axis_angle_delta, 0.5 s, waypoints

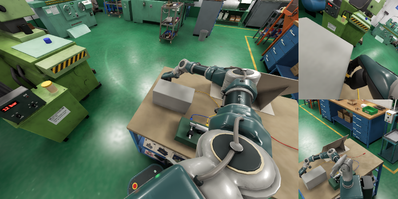R 559 -440 48, -6 10 -99, 86 52 0, 9, tips 15 34 124, 24 57 126, 6 58 125, -10 43 56, -22 42 51. Base. Head -30 52. Camera 118 -44 616, 53 -30 -79, -50 -87 0

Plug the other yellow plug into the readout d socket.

position: -0.3 0.7 0.1; rotation: 0.76 0.65 0.07 0.1; gripper: 0.0; thumb: 0.2 1.6 -0.5; index: -0.2 -0.9 -0.4; middle: -0.1 -0.7 -0.3; ring: 0.0 0.0 0.0; little: 0.0 0.0 0.0
base: 0.0 0.0 0.0
head: 0.1 0.0
